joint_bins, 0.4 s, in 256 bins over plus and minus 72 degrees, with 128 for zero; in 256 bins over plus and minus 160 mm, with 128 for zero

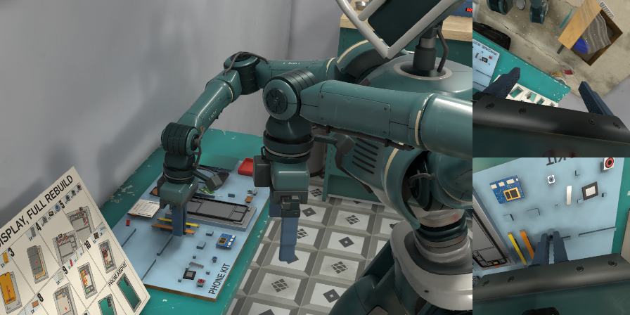R joints 80 37 -95 99 -100 80 -96, 453 -143 843, 0 0 -100, 35 94 0, 9. L joints -6 123 27 128 -53 84 -134, 307 282 1098, 0 0 -100, 0 100 0, 110. Torso joints 380. Base. Camera 456 1147 1625, -8 -90 -43, -100 7 4

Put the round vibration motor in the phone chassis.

127 151 129 131 129 125 108 18 128 128 128 128 128 128 128 255 128 128 128 128
